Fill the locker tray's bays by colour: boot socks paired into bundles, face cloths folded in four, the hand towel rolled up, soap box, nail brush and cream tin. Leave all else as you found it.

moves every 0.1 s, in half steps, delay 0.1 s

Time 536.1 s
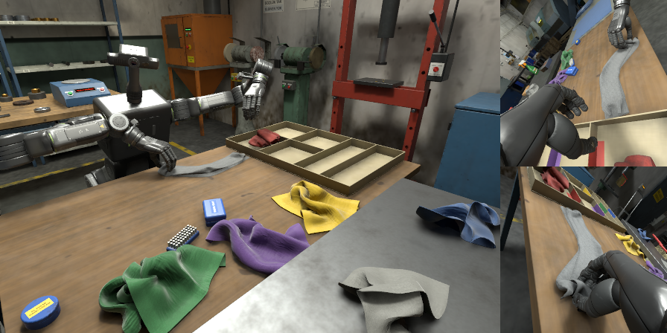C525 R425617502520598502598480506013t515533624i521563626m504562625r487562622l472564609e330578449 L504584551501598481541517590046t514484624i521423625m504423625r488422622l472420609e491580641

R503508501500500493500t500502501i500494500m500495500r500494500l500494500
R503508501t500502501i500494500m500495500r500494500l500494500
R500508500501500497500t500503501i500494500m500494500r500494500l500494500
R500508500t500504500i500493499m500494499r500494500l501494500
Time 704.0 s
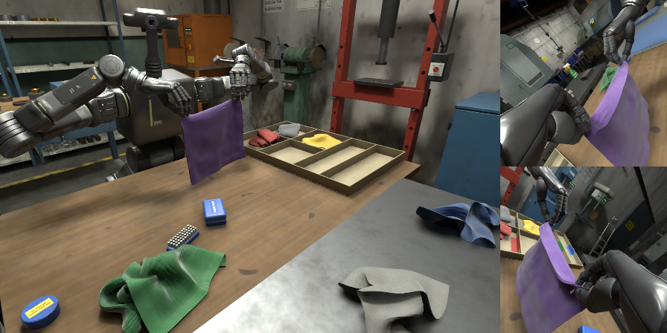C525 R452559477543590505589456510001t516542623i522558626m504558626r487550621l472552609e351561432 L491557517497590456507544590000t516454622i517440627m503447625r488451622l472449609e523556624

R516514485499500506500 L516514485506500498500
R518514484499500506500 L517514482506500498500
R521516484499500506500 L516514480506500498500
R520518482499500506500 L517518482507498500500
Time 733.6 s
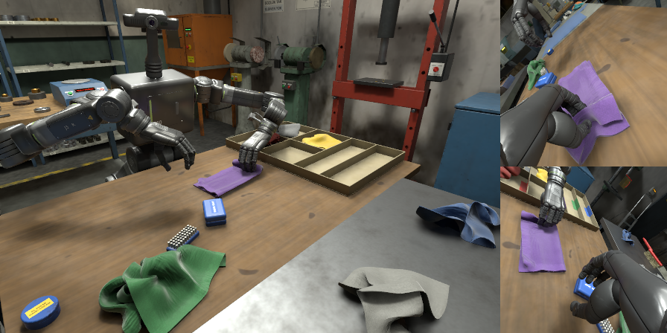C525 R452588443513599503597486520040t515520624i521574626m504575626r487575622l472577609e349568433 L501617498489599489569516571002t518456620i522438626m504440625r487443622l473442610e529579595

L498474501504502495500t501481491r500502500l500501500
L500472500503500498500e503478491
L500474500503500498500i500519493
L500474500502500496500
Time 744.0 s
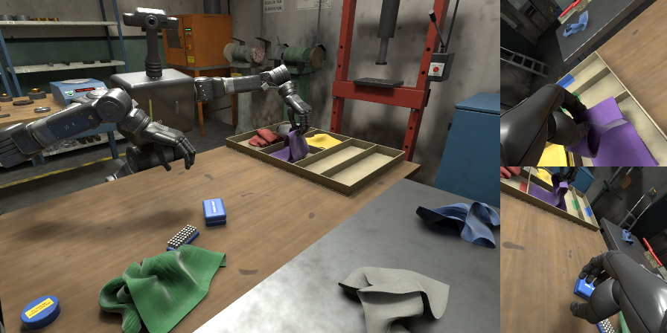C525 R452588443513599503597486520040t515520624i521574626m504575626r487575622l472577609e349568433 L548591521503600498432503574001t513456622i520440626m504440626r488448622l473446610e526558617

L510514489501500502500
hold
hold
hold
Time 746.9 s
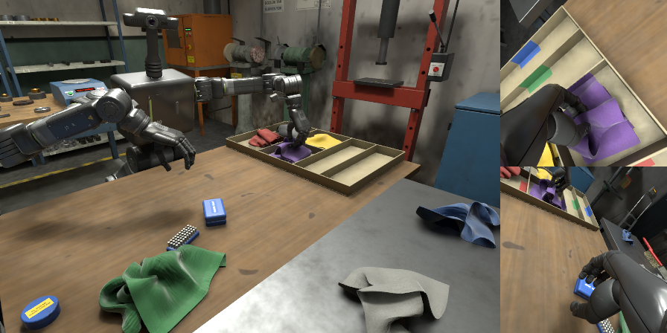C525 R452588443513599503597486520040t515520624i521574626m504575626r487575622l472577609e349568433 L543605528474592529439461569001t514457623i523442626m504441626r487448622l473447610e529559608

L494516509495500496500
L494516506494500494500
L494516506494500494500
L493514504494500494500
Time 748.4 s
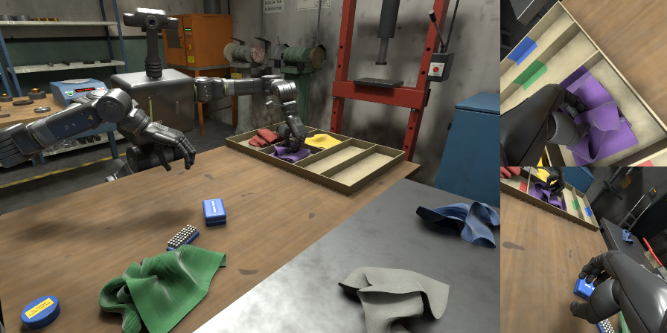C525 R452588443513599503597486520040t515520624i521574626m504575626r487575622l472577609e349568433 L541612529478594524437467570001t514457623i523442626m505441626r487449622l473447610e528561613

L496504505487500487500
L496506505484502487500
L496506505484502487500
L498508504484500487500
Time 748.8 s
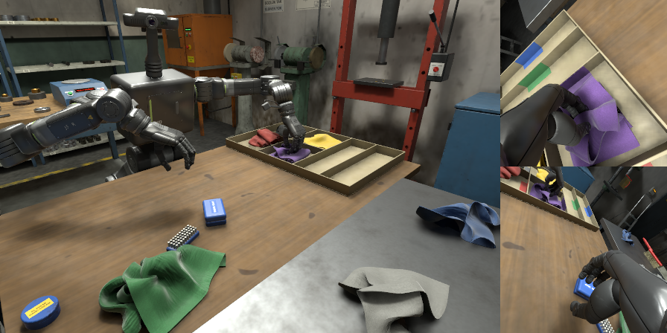C525 R452587443514599503597486520040t515520624i521574626m504575626r487575622l472577609e349568433 L541613530486598516436478573000t514457623i523442626m505441626r487449622l473447610e526562617

L498508504484500487500
L496510505484500487500
L496510505486500485500
L494510506492500491500t504482492i497515494m500509496r500499500l500499500
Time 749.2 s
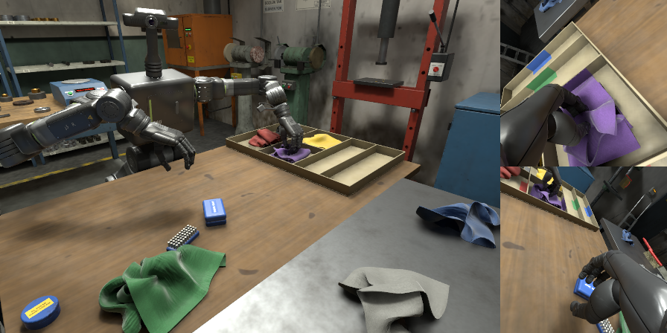C525 R452588443514599503597486520040t515520624i521574626m504575626r487575622l472577609e349568433 L541614530494600506434492575000t514457622i523442626m505441626r487449622l473447610e524563624

L495508508495500496500t502497499i498506498m499504498r500494500l500495500
L495508508t501509502i498499499m499499499r500490500l499491500
L494508509t502509502i499501499m500501499r500492500
L492508510t502514502i499496499m500495499r500491500l500492500
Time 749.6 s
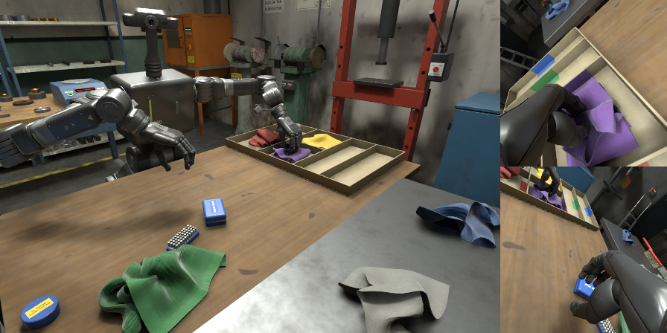C525 R452588443513599503597486520040t515520624i521574626m504575626r487575622l472577609e349568433 L541614530500600501434499575004t513459623i522440626m504440626r487444621l472443610e522564627

L490506511500500500500t502509501i500499499m500498499r500497500l501497500
L492506510t501512500i500493499m500492499r500493500l501493500
L492506510500500500500t501507500i500496500m500496500r500497500l500497500
L494506509500498500500t501512500i499491500m501490501r500492500l500492500
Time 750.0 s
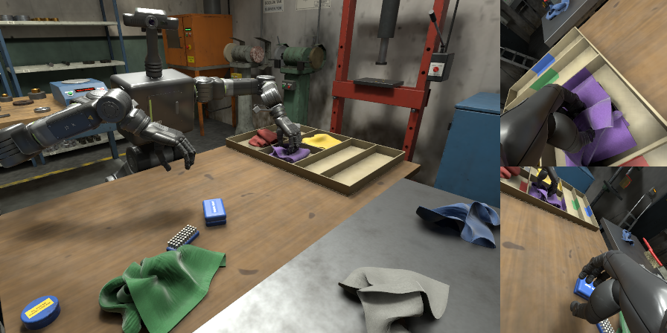C525 R452588443513599503597486520040t515520624i521574626m504575626r487575622l472577609e349568433 L539615531500600500434500575022t516473624i521436625m504436624r487436621l473434610e522564629

L494504509l500495500
L494504509500500500500t500512500i499488500m501487501r500489500l500492500
L494504509t500508499r500491500
L495504508499500498500t499510499i500487500m500486500r501488500l500493500
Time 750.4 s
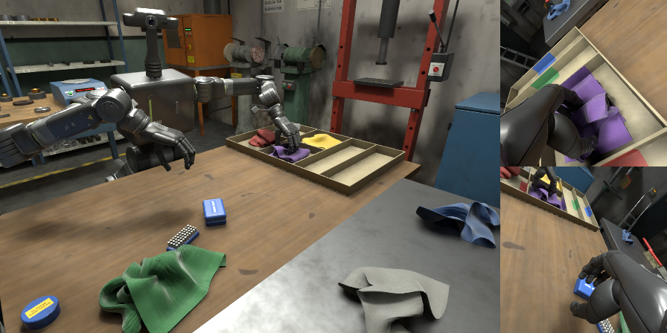C525 R452588443514599503597486520040t515520624i521574626m504575626r487575622l472577609e349568433 L538615533501600499434501575043t516484624i521426625m504427624r487427621l472426610e521564630

L495504508i500490500m500489500r501490500l500494500
L495504508t499501501i500489500m500488500r501489500l500494499
L495504508t500497501r500493500
L496504505t500496501i500496500m500496501
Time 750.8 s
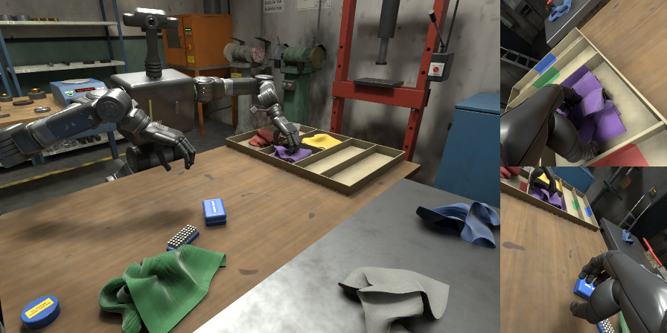C525 R452588443513599503597486520040t515520624i521574626m504575626r487575622l472577609e349568433 L537615534502600498434503575061t515490624i521414625m504414624r488414621l472419609e520564632

Li500500501m500499501r499500500l500499500
Li500502500m500502501r499502500
Li500504501m500503501r500504500
Li500505500m500504501r500505500
L499504503501500502500i500505501m500505501r500505500
L498504504i500506500m500505501
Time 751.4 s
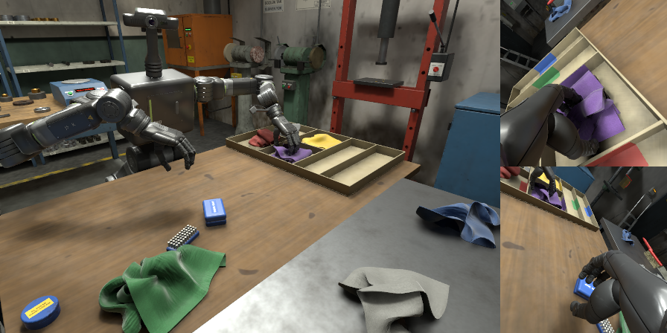C525 R452588443513599503597486520040t515520624i521574626m504575626r487575622l472577609e349568433 L537615534502600498434503575058t515487625i521414625m504414625r488416621l472417609e519564632

Li500505500m500505500
Li500505500
Li500502500m500502500r500502500l500502500
L498498504t500494500i500503500m500502500r500505500l500505500
L498488504t500490499i500504500m500503500
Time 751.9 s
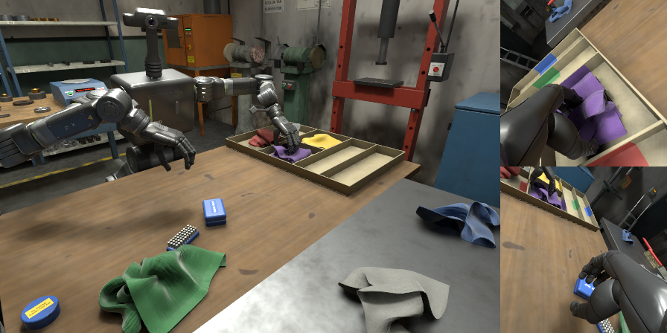C525 R452588443513599503597486520040t515520624i521574626m504575626r487575622l472577609e349568433 L537615534502600498434503575053t515487625i521419625m504419625r488419621l472417609e519564633

L497480502t500492499r500504500
L498474501i500504500m500503500r500504500l500503500
L498472501m500503500r500505500l500504500
L501470502i500502500m500503500l500504500
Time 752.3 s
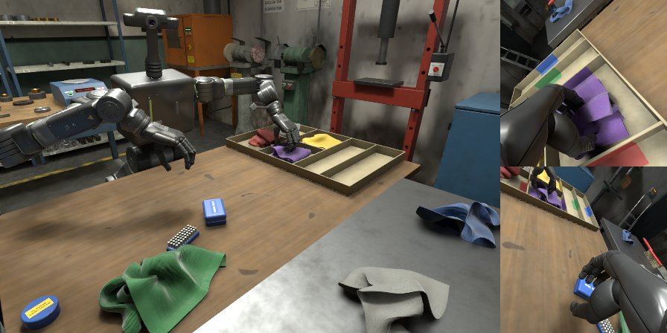C525 R452588443513599503597486520040t515520624i521574626m504575626r487575622l472577609e349568433 L537612534502600498434502575041t515478624i521423626m504422625r488425621l472423609e519563633

L501470502500502500500t500502501m500501500r500501500l500502500
L504466499499504498500t500503501r500498500l500498500
L504464499499506498500t500505501i500498500m500498500r500495500l500495500
L506462501499508498500t500502500i500499500m500501500r500496500l500496500
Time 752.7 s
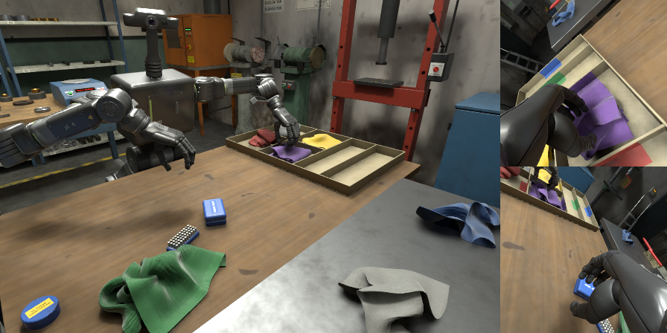C525 R452588443513599503597486520040t515520624i521574626m504575626r487575622l472577609e349568433 L538606534502600498435503576040t515480624i521425625m504424625r488427621l472426609e519562633

L506462501500508500500m500501500
L506462501500506500500t500499500i500502500r500501500l500501500
L506462501499506498500m500501500
L506462498497508499500e500486500
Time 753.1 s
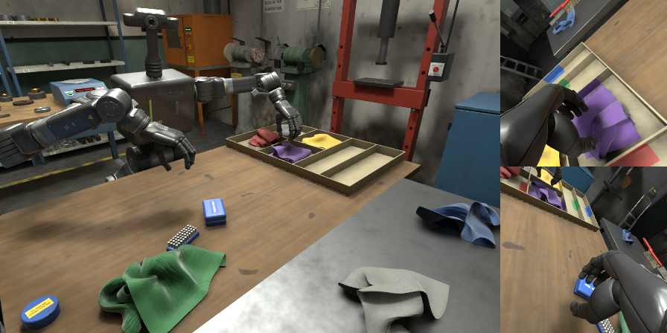C525 R452588443513599503597486520040t515520624i521574626m504575626r487575622l472577609e349568433 L539598534502600498439503579043t515482624i521424625m504425625r488424621l472422609e519561633

L504474499
hold
hold
L496512491502498499500
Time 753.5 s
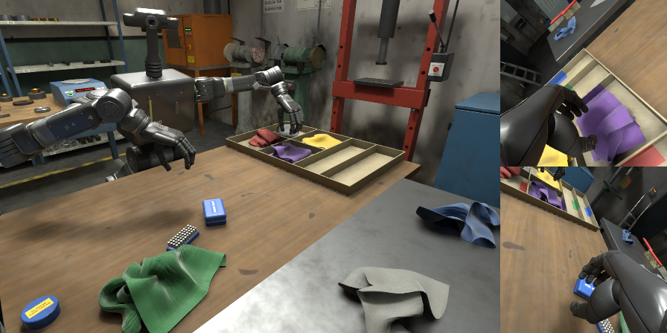C525 R452588443513599503597486520040t515520624i521574626m504575626r487575622l472577609e349568433 L540593534502600497442504581041t515481625i521425625m504425625r488425621l472423609e519559633

L495524482503494501500t500501500i500499500m500499500r500499500l500499500
L493530478501492502500
L493528478501492502500
L490528478501492502500
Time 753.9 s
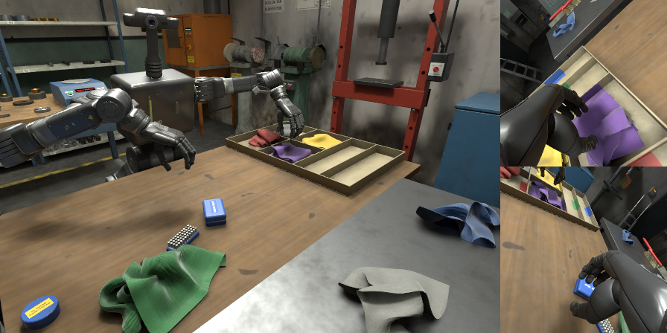C525 R452588443513599503597486520040t515520624i521574626m504575626r487575622l472577609e349568433 L540597532502600498440503580041t515481625i521425625m504425625r488425621l472423609e521560629

L492528477503492501500t500501500i500499500m500499500r500499500l500499500
L493528478503494501500
L491528479501494502500
L494530487
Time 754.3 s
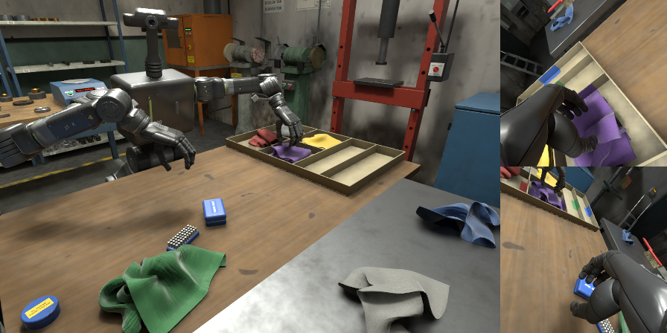C525 R452588443513599503597486520040t515520624i521574626m504575626r487575622l472577609e349568433 L538603527501600500435501576043t515482625i521424625m504424625r488424621l472422609e524561624

L497532495500498500500
L498532501
L498532501
L499524503
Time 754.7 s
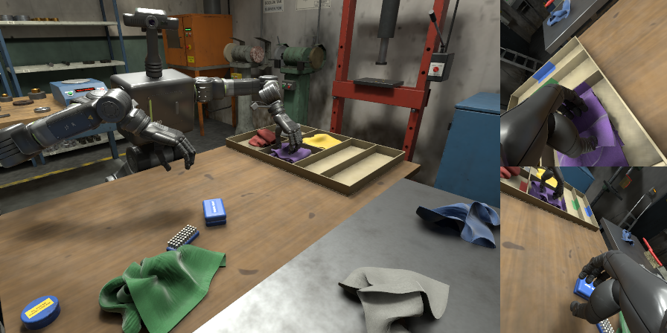C525 R452588443513599503597486520040t515520624i521574626m504575626r487575622l472577609e349568433 L538611524500600500434500575044t515482625i521424625m504424625r488423621l472421609e525563622

L499516503
L498512501
L498512501
L499510503
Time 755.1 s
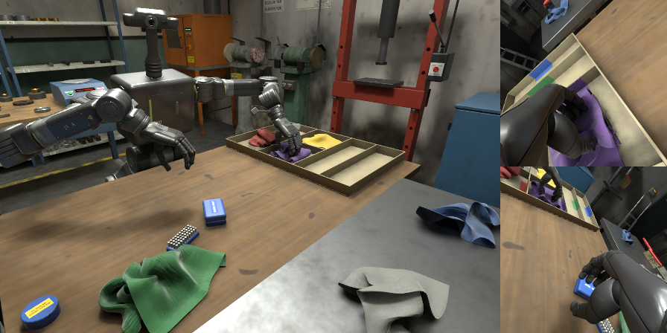C525 R452588443514599503597486520040t515520624i521574626m504575626r487575622l472577609e349568433 L538614524500600500434500575045t515483625i521424625m504423625r488423621l472421609e525565622

L499510503
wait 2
L498508504t501501500i500498500m500498500r500498500l500498500
L497508507t501502500i500496500m500497500r500496501l500497500
L495508508t502504500i500495500m500495500r500495501l500496500
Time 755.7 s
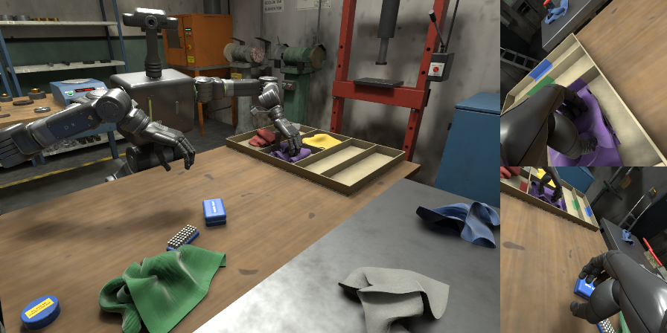C525 R452588443514599503597486520040t515520624i521574626m504575626r487575622l472577609e349568433 L538615524501600500434501575045t514483624i521423625m504423625r487423621l472420609e525565622

L495508508l501498500
L495508508t502508500i500494500m499494500r500494500l501497500
L495508508r500496500l500499500
L495508508t501511500i500492500m499493501r500494499l500497500
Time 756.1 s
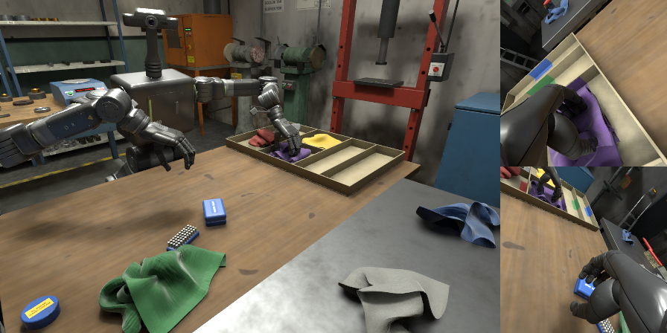C525 R452588443513599503597486520040t515520624i521574626m504575626r487575622l472577609e349568433 L537615525501600500434501575052t515485624i521419625m504418625r487417622l473416609e524565623

L495506508i500494500m500495501
Lt500510500i500492500m500492501r500494499l501498501
L496506505t500507500r500495500l500497500
L496504505t499504500i500493500m500493500r500494500
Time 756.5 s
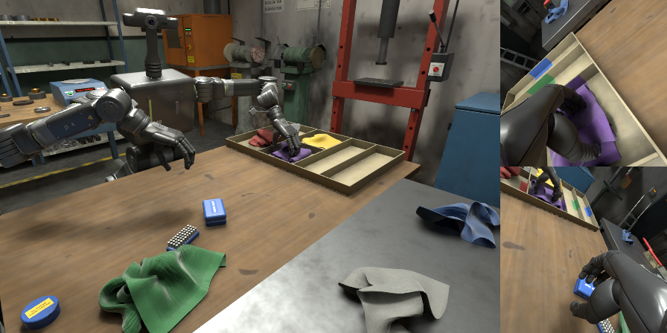C525 R452588443514599503597486520040t515520624i521574626m504575626r487575622l472577609e349568433 L536615526501600499434501575067t516495624i521413625m504414625r487412621l473413609e524565624

L495504508t499501500i500493499m500492499r500494500l500495498
Lt499499500
L496504505t500498500m500496500
Lt500498500r501500500
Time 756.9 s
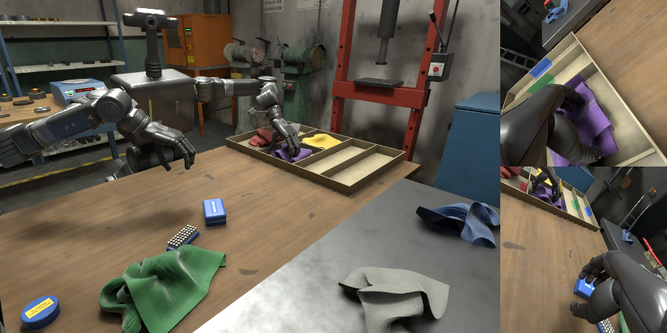C525 R452588443514599503597486520040t515520624i521574626m504575626r487575622l472577609e349568433 L536615527501600499434501575078t515499624i521406625m504406624r487405621l473412609e523565624

Li501500500m500500501
Li501502501m500501501r500502501l499497499
Li501503501m501502501r500503501
L499500503i501504501m501503501r500503501
L498488504m500503501r500503500
L498476504i500504501m500504500r500503500
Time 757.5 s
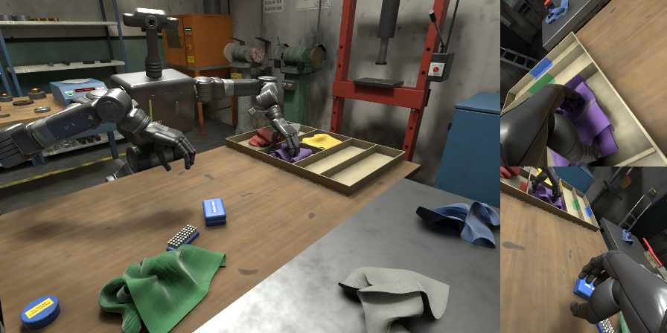C525 R452588443513599503597486520040t515520624i521574626m504575626r487575622l472577609e349568433 L536615527501600499434501575076t515497624i521406625m504406625r488407622l473410609e523565625

L499466503i500504501
L502464503t500496500i500504500r500502500l500502500
L504462507500502500500m500504500r500504500
L509464511500506500500t500494500i499503499m500505500r500504500l499504500e495484508
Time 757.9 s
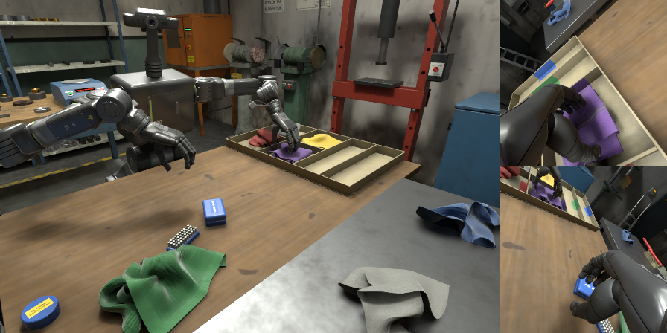C525 R452588443513599503597486520040t515520624i521574626m504575626r487575622l472577609e349568433 L536609527500600500434500575070t515495624i522412626m504410625r488410622l473412609e523563625

L512466511500508500500t500494500i499504500m500505500r500505500l499501499
L512468511500508500500t500494500i500505500m500505500r500505500l499499499
L512468511500506500500t500495500i500506500m500505500r499505500l499497498
L512464511500506500500t500495500i500507500m500507500r499505500l499499498
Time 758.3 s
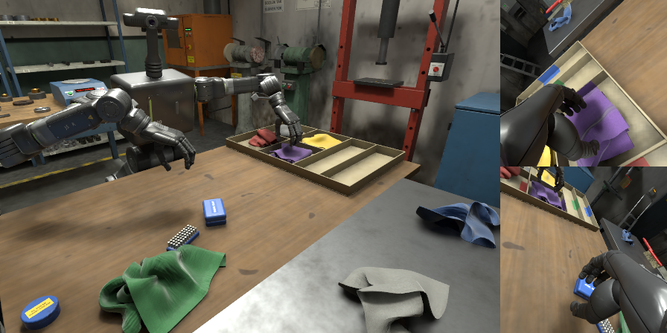C525 R452588443513599503597486520040t515520624i521574626m504575626r487575622l472577609e349568433 L538602530500600500438500578057t515488624i521416625m504416625r488416622l473418611e522561627

L511466510500508500500r500505500l499503498
L511470510500508500500t499496500i500505500m500505500r500505500l499493498
L507480507t499497500i500504500m500505500r500505500
Lt500501500i500501500m500501500l500493499
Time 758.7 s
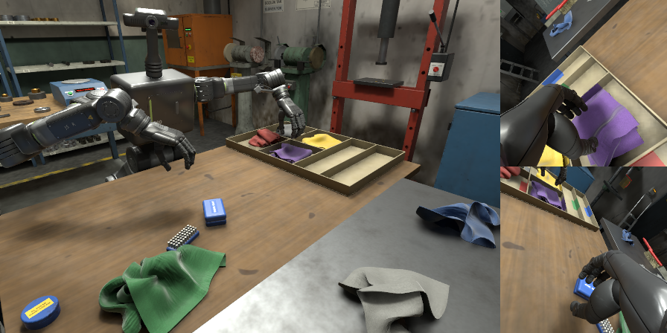C525 R452588443513599503597486520040t515520624i521574626m504575626r487575622l472577609e349568433 L541596531500600500442500581046t515484624i521423625m504423625r487422622l472414610e522560629

Lt500494500i500503500m500502500l501500500
Lt500499500i500501500l500503500
Lt500496500i500502500m500502500l500508500
Lt500501500i501500500l500502500 B503494500
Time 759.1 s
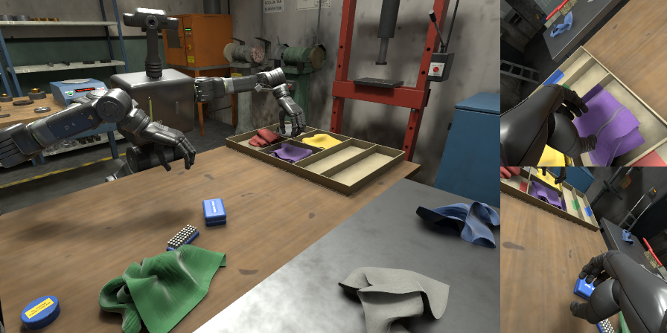C525 R452588443513599503597486520040t515520624i521574626m504575626r487575622l472577609e349568433 L541595532500600500442500581040t515480624i521426625m504425625r487425622l473412609e521559629

Lt500500501i501500500l500508500 B508483500
Lt500501500i500499500 B514471500
Lm500499500l500505500 B520461500
Li499500500l500502500 B524453500
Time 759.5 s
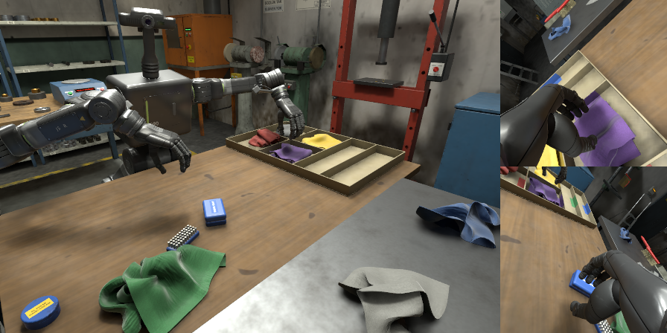C525 R449587435513599503597486520040t515520624i521574626m504575626r487575622l472577609e346568426 L538595523500600500442500581040t515481625i521426625m504426625r487425622l472422609e519559622

B527446500
B528443500
Ll500501500 B528443500
Lt500499500 B527445500
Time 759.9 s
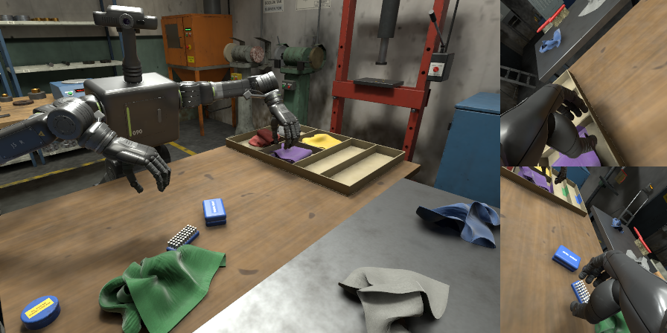C525 R442588409513599503597486520040t515520624i521574626m504575626r487575622l472577609e339568403 L530595498500600500442500581041t515481624i521426625m504425625r487425622l472423609e512559599

L498498504 B525449501
B521458500
B517467500
B511478500
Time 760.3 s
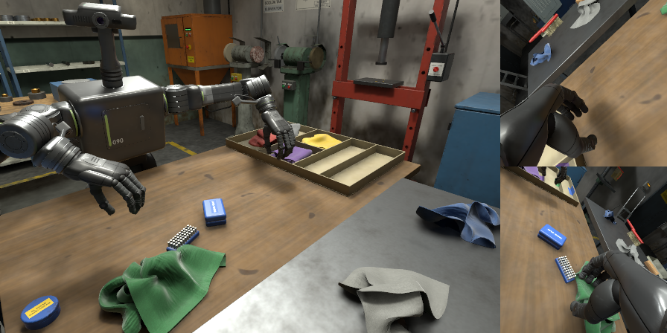C525 R434588387514599504597486520040t515520624i521574626m504575626r487575622l472577609e332568380 L523595476500600500442500581040t515481624i521426625m504425625r487425622l472423609e504559576

B505489501
hold
hold
hold
